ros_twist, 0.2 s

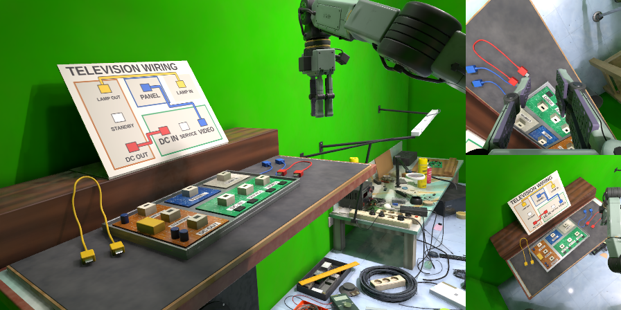R 743 -58 202, -2 4 -100, -76 65 4, 38. Base. Camera 395 819 308, 57 -79 -22, -82 -57 -8

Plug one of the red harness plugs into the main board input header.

twist: {linear: {x: 0.182, y: -0.062, z: -0.145}, angular: {x: 0.09, y: -0.05, z: 1.24}}
gripper: {position: 0.038}
cmd_vel: {linear: {x: 0.000, y: 0.000}, angular: {z: 0.00}}
